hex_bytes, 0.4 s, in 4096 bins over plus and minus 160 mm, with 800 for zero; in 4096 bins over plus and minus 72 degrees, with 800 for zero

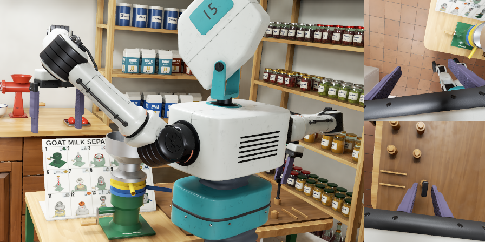R 469 612 1960, -16 98 -7, -41 0 91, 38. L -336 321 1371, 0 100 0, 73 0 69, 128. Base. Camera 1530, 2 20 98, 100 -8 0

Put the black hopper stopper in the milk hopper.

800800800800800800FFF800800800800800800000800800800
